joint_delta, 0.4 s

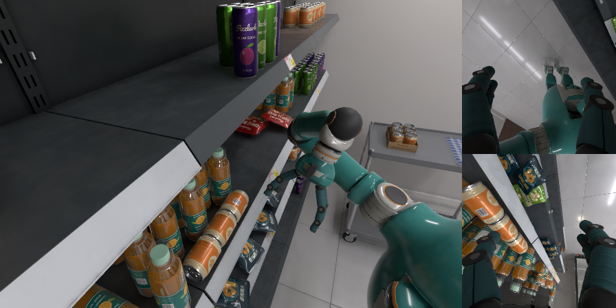R joints 104 93 -36 127 -65 108 123, 311 -269 119, 47 0 -88, -49 83 -26, 122, tips 0 -70 146, 12 69 147, -12 69 147. L joints 129 73 -78 89 -55 115 -38, 382 242 144, 0 0 -100, 0 -100 0, 126, tips 0 75 145, 12 -74 147, -12 -74 147. Torso joints 486. Camera 588 118 578, -26 -80 -54, -94 34 -5

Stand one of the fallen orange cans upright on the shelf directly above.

R544500339386406557267470t500514500i500482500m500482500 L499499499499500499499500
